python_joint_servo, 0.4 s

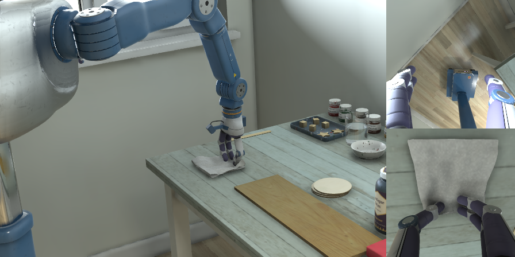R joints 101 24 75 2 -22 -71, 554 -388 20, 6 6 -100, 70 71 9, 23, tips 0 -20 145, 12 20 146, -12 20 146. L joints 128 0 67 0 -60 90, 658 226 307, 0 0 -100, 0 -100 0, 126, tips 0 75 145, 12 -74 147, -12 -74 147. Torso joints 808. Camera -1117 -874 759, 88 32 -34, 31 -95 -8
right.servo_j([1.767, 0.424, 1.313, 0.030, -0.389, -1.234])
right.gripper.move(0.023)
right.move_thumb(0.000, -0.020, 0.145)
right.move_index(0.012, 0.020, 0.146)
right.move_middle(-0.012, 0.020, 0.146)
left.servo_j([2.231, 0.000, 1.174, -0.002, -1.040, 1.573])
left.gripper.move(0.126)
left.move_thumb(0.000, 0.075, 0.145)
left.move_index(0.012, -0.074, 0.147)
left.move_middle(-0.012, -0.074, 0.147)
torso.move(0.808)

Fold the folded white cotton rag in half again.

right.servo_j([1.746, 0.387, 1.271, -0.048, -0.432, -1.128])
right.gripper.move(0.039)
right.move_thumb(0.000, -0.031, 0.146)
right.move_index(0.012, 0.025, 0.146)
right.move_middle(-0.012, 0.025, 0.146)
left.servo_j([2.232, -0.003, 1.174, -0.001, -1.041, 1.575])
